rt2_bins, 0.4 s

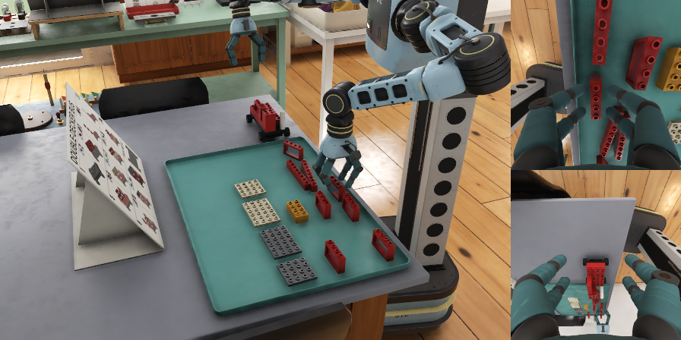R 467 -239 922, -8 34 -94, -98 -21 0, 79, tips 19 -48 131, 19 48 131, -19 48 131, -19 -48 131. L 296 354 807, 0 0 -100, 97 25 0, 30, tips 18 23 131, 19 -23 131, -19 -23 131, -19 23 131. Base. Camera 574 1417 1510, -6 -85 -52, -100 9 -3

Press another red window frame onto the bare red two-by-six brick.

0 128 128 128 128 128 128 73 128 128 128 128 128 128 128 128 128 128 128 128 128 128 128 128 128 128 206 128 124 128 128 131 128 128 131 128 128 124 128 128 128 128
